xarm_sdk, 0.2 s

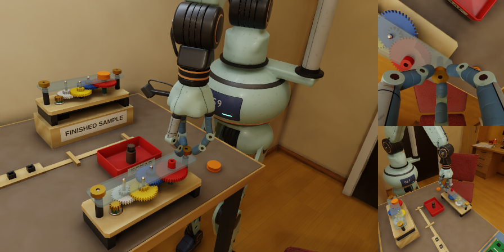R 455 132 110, -1 0 -100, -100 9 1, 21, tips 0 -19 146, 16 8 147, -15 10 147. Base. Camera 902 434 452, -73 -49 -48, -60 80 10
arm.set_servo_cartesian([454.7, 131.8, 109.5, 179.4, 0.0, -95.2])
arm.set_gripper_position(125)
arm.move_thumb(0.0, -19.2, 146.3)
arm.move_index(16.0, 8.4, 147.1)
arm.move_middle(-15.1, 9.9, 146.8)
base.move(0.0, 0.0, 0.0)

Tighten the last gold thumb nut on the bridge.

arm.set_servo_cartesian([455.5, 131.9, 109.8, 179.4, 0.0, -121.2])
arm.set_gripper_position(30)
arm.move_thumb(0.0, -7.2, 141.3)
arm.move_index(0.0, 1.4, 138.1)
arm.move_middle(-2.1, 0.9, 138.8)
base.move(0.0, 0.1, 0.0)
